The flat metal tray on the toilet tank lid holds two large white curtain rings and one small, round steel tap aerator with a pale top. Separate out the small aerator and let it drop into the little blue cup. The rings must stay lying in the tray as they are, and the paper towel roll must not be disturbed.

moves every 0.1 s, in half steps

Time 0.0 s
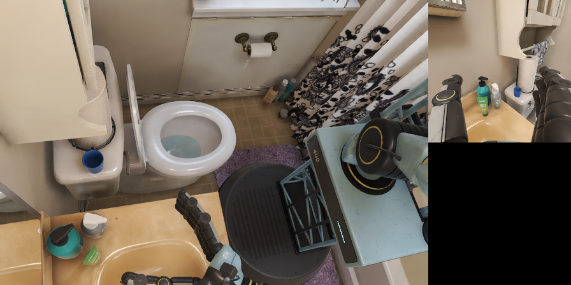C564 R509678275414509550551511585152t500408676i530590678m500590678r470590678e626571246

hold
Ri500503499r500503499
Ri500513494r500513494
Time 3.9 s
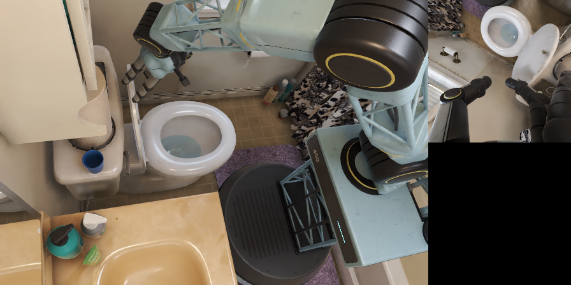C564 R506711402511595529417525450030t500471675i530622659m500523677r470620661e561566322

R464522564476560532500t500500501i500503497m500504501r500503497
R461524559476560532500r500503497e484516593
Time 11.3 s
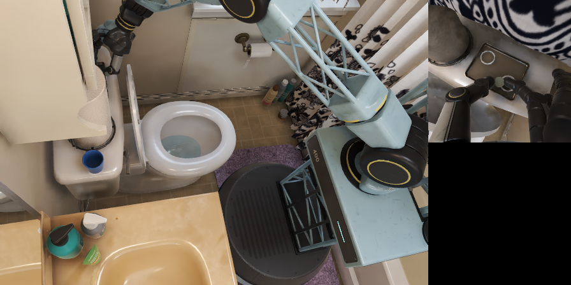C564 R452750423453582467442500581018t500478676i530611667m500519678r470611668e541614388

R529460545499536501500
R532452548499530501500
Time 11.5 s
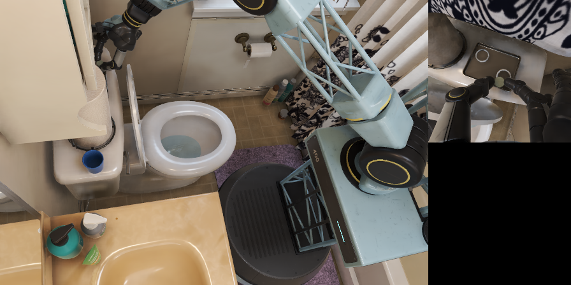C564 R454747426450581471450500586018t500478676i530611667m500519678r470611668e544608388

R531450544499518501500
R524456530499508501500
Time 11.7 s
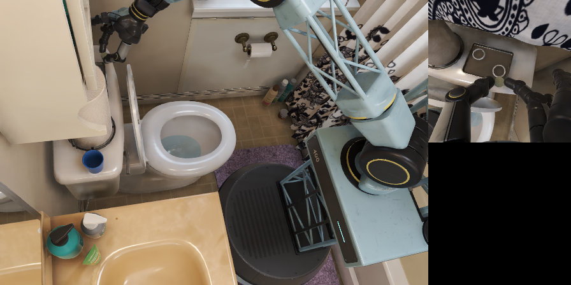C564 R458741432447581475457500590018t500478676i530611667m500519678r470611668e547603389

R515468519500502500500
R511478512
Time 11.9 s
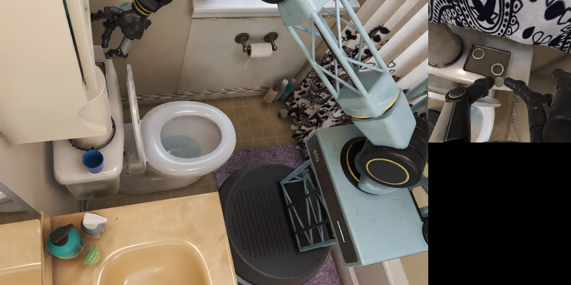C564 R459738434447581475458500591018t500478676i530611667m500519678r470611668e549601389

hold
hold
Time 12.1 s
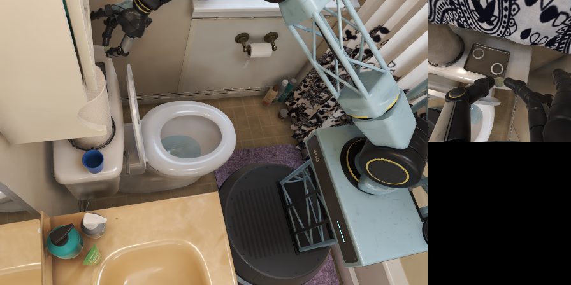C564 R460737434447581475458500591018t500478676i530611667m500519678r470611668e550600389

R500500500
hold
hold
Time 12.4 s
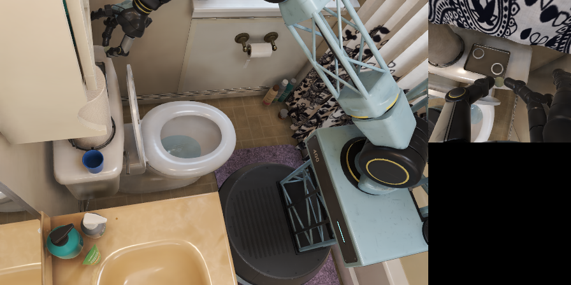C564 R460737434447581475458500591018t500478676i530611667m500519678r470611668e550600389

R508492485500508500500e500482482
R514482470500516497500
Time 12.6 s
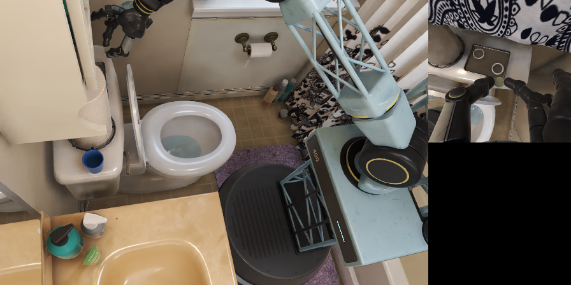C564 R460737434446581476459500591018t500478676i530611667m500519678r470611668e550599388

R523470448500522494500
R525464436501528493500
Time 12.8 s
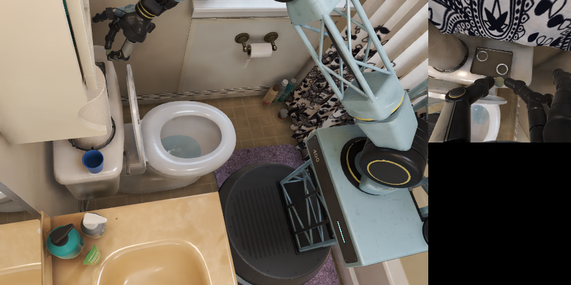C564 R463733427446582481468501595018t500478676i530611667m500519678r470611668e551593383

R531462426501532493500
R537458417504536493500
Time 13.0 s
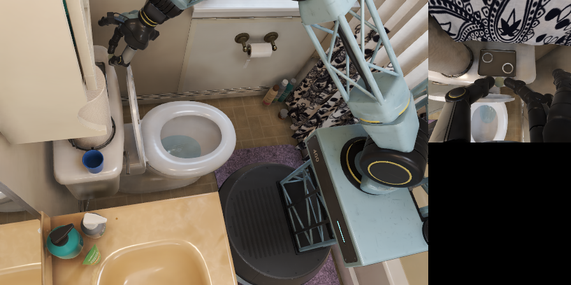C564 R466729420446583488480501598018t500478676i530611667m500519678r470611668e554586377

R542460411505538491500
R545464408504538490500
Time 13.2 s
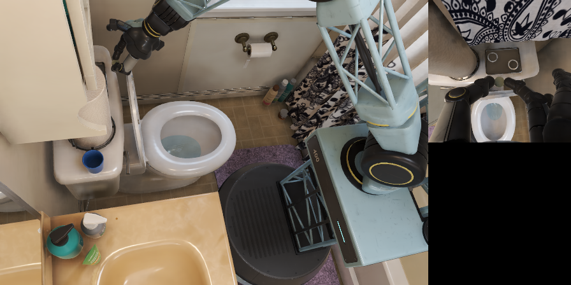C564 R470725411447585497494500600018t500478676i530611667m500519678r470611668e558577369

R546470407504538490500
R547474405505538488500
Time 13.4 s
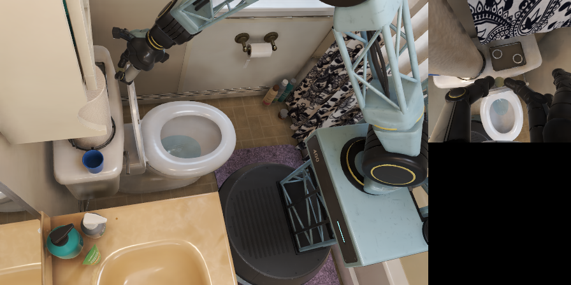C564 R475722402449586504507499600018t500478676i530611667m500519678r470611668e562570361

R545480398505538488500
R540486399507536490500e525462409
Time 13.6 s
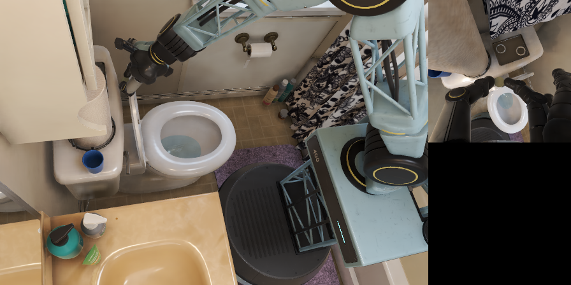C564 R479720392453588512520497598018t500478676i530611667m500519678r470611668e565565352

R531496415507530493500e509478412
R520502432505522494500e497492414
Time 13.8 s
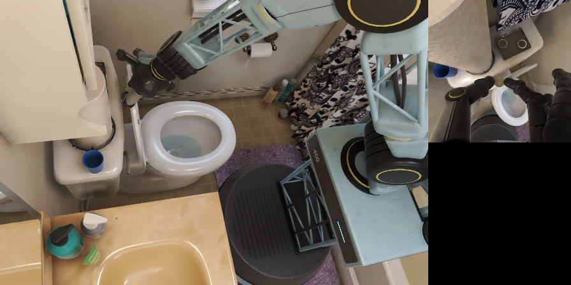C564 R482720384457588518530495595018t500478676i530611667m500519678r470611668e567562343

R511506443504518496500e493500421
R510504447505516497500e494502422
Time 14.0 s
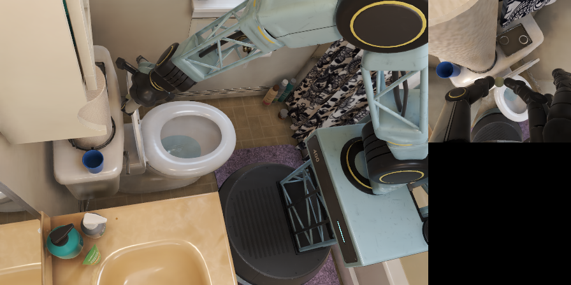C564 R483720379459589522536494593018t500478676i530611667m500519678r470611668e566562334

R509506451506514500500e491508420
R502508459504512501500e487514416
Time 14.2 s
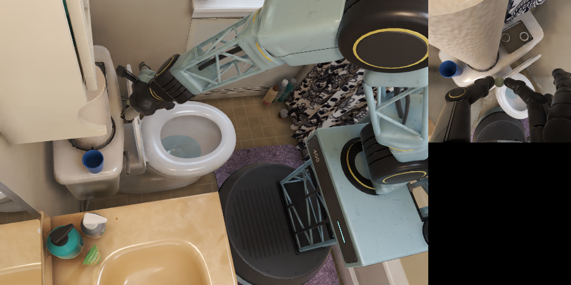C564 R484720375460588525539492592018t500478676i530611667m500519678r470611668e565562327

R497510462504512501500e485520412
R494508459504512501500e488522411
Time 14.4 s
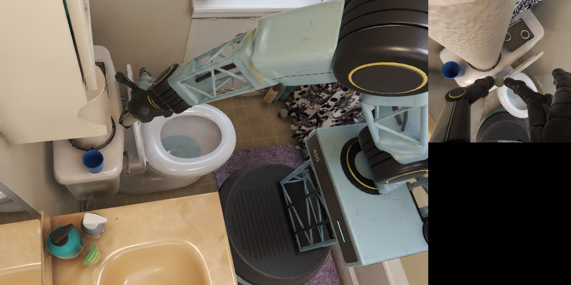C564 R483722371461588527543491590018t500478676i530611667m500519678r470611668e564564318

R495506463503512503500e493520424
R497508468503512503500e494520432
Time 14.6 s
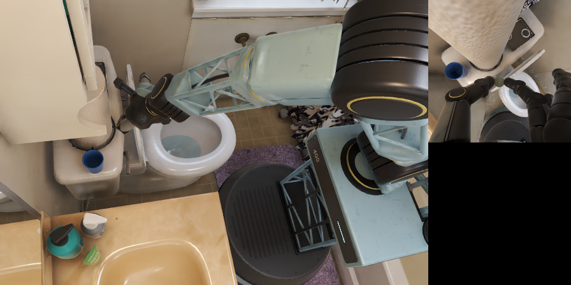C564 R483722367461587529547491588018t500478676i530611667m500519678r470611668e563566311

R494512465504512504500e493524430
R485518454506514505500e489538410
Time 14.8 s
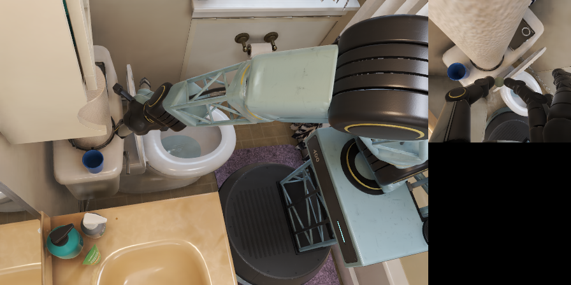C564 R482724364461587532551491586018t500478676i530611667m500519678r470611668e562568305

R477526445503516508500
R471532436505518510500
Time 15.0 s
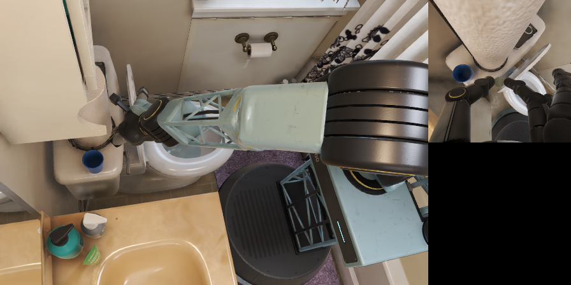C564 R480727358461585535556492582018t500478676i530611667m500519678r470611668e561573295

R458540436502522513500
R443548432498526514500
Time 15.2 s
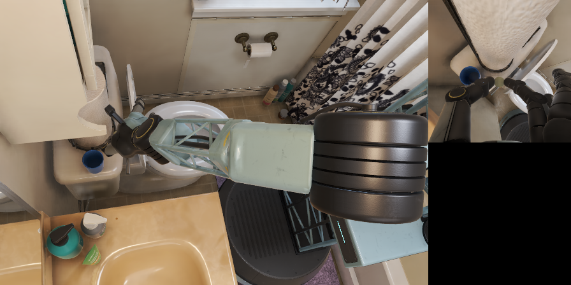C564 R475731351461583539563494577018t500478676i530611667m500519678r470611668e559579285

R434548438495526514500
R438542452493522510500
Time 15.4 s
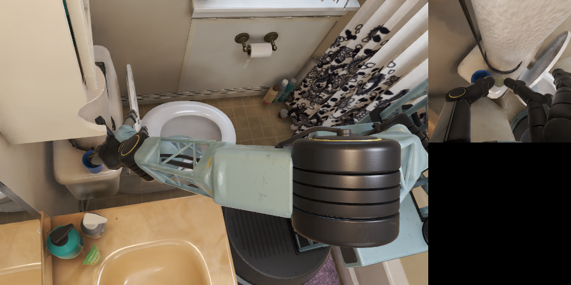C564 R469736346461582541570498571018t500478676i530611667m500519678r470611668e555586280

R449532467493516507500
R458524478493512507500
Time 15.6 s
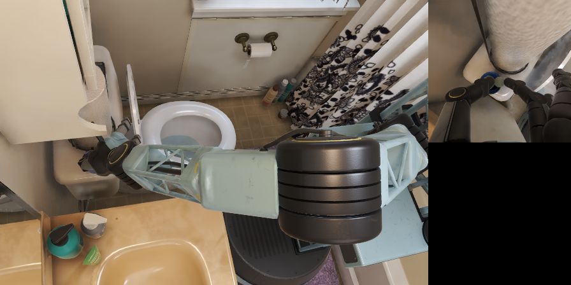C564 R463739343461582541574501567018t500478676i530611667m500519678r470611668e552589281

R470516486495508506500
R481508491496506504500
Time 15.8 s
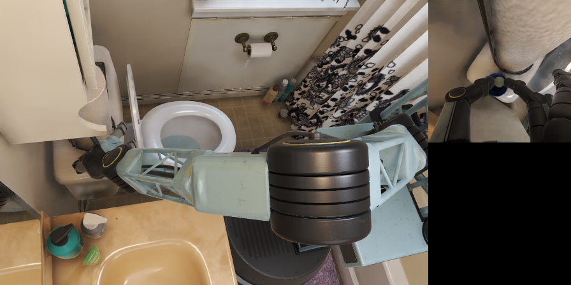C564 R460740341461582541576504565018t500478676i530611667m500519678r470611668e550591281

R491504498
hold
